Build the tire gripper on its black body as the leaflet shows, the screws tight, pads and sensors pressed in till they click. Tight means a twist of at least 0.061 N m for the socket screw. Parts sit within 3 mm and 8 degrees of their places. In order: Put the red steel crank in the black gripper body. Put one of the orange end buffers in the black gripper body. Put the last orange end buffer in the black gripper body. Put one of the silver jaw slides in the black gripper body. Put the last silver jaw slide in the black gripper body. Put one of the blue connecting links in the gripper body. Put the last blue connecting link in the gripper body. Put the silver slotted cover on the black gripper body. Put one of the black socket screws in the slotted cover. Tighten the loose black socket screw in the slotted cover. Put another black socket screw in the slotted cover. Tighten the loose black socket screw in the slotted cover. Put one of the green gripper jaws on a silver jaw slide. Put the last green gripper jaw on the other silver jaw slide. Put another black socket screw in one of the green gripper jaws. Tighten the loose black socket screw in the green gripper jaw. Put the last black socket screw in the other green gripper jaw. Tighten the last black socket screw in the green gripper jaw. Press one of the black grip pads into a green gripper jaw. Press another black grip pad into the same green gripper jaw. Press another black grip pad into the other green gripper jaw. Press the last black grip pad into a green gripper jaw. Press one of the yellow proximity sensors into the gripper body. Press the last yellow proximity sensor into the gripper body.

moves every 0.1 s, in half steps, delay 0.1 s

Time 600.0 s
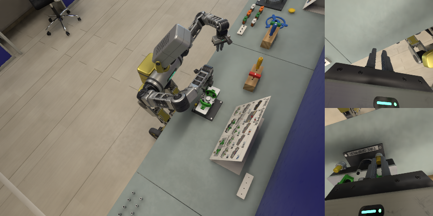C561 R534809442500600500556500583013e492742385 L566791513500600500404500474016e541768573

hold
hold
R499504499
R499498499
R500496500
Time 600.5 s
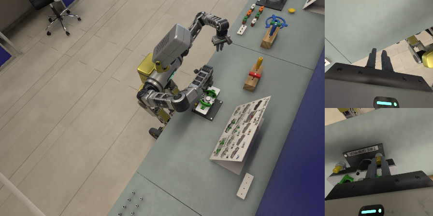C561 R534809442500600500556500583013e492743385 L566791513500600500404500474016e541768573

hold
hold
hold
R499496499500500500514
R499496499500500500508
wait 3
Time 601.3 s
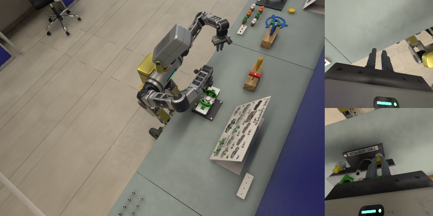C561 R534809442500600500556500583021e491743384 L566791513500600500404500474016e541768573

R500496500
hold
hold
hold
R500482500e494486505
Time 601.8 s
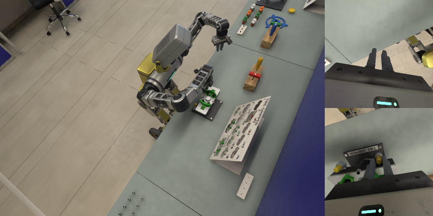C561 R534808442500600500556500583021e491742385 L566791513500600500404500474016e541768573

R500462500
R500452500
R500454500
R500454500
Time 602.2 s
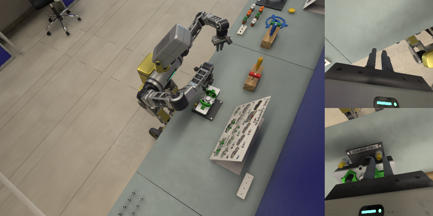C561 R533801442500600500556500583021e489738385 L566791513500600500404500474016e541768573

R496454496500500500540
R477460469500506500540
R459468437500514500540
R444482418500520500512e429488435
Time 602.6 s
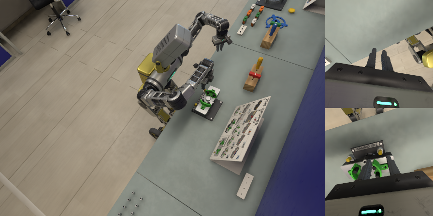C561 R530792438500600500558500581067e483735380 L566791513500600500404500474016e541768573

R440494414500522500500e422494433
R440500414499520501500e421502434
R440502414499520501500e419510438
R440504414499522501500e415516443
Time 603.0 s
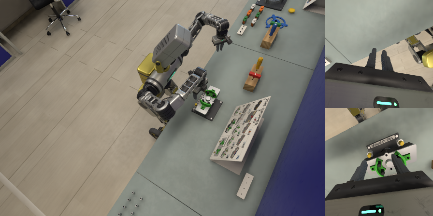C561 R518790419500600500570500572069e465736366 L566791513500600500404500474016e541768573

R439502412499522501500e410522447
R440502411499520501500e409528454
R441502413500520500500e407532461
R440502414500522500500e405536468
